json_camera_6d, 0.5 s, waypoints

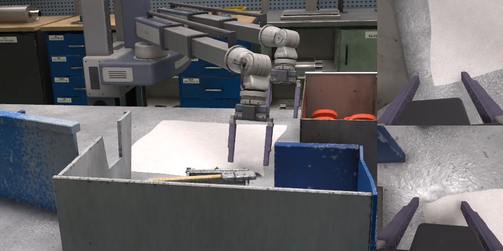R 151 86 1326, -9 100 -1, -93 -7 36, 80. L 295 -38 1674, -8 100 -1, -93 -7 36, 80. Camera 550, -5 -95 -31
{"right": {"position": [0.151, 0.086, 1.326], "rotation": [-0.356, -0.045, -0.934, -0.931, -0.075, 0.358], "gripper": 0.080}, "left": {"position": [0.295, -0.038, 1.674], "rotation": [-0.356, -0.043, -0.933, -0.930, -0.074, 0.359], "gripper": 0.080}}

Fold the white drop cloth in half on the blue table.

{"right": {"position": [0.184, 0.090, 1.308], "rotation": [-0.282, -0.040, -0.959, -0.958, -0.051, 0.284], "gripper": 0.065}, "left": {"position": [0.295, -0.035, 1.667], "rotation": [-0.280, -0.039, -0.959, -0.958, -0.058, 0.282], "gripper": 0.056}}
